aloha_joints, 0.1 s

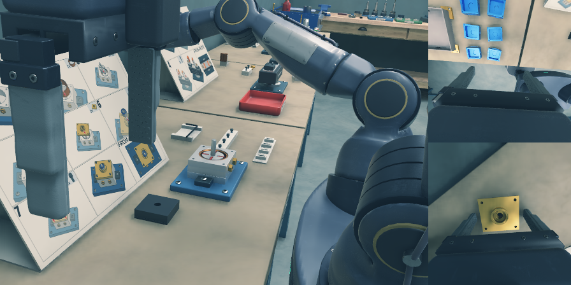R joints 10 66 10 37 -35 68 31, 704 -308 15, 15 -8 -99, -46 -89 0, 106. L joints -9 -11 -19 97 -23 90 -11, 303 385 283, 0 0 -100, 0 -100 0, 110. Torso joints 530. Base. Camera 167 624 402, 23 -90 -36, -96 -27 7
[-0.152, -0.197, -0.339, 1.695, -0.409, 1.566, -0.194, 1.00, 0.172, 1.159, 0.177, 0.652, -0.619, 1.183, 0.535, 0.96, 0.530, 0.000, 0.000, 0.000]

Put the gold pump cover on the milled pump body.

[-0.152, -0.197, -0.339, 1.695, -0.409, 1.566, -0.194, 1.00, 0.171, 1.159, 0.177, 0.652, -0.619, 1.183, 0.535, 0.62, 0.530, 0.000, 0.000, 0.000]
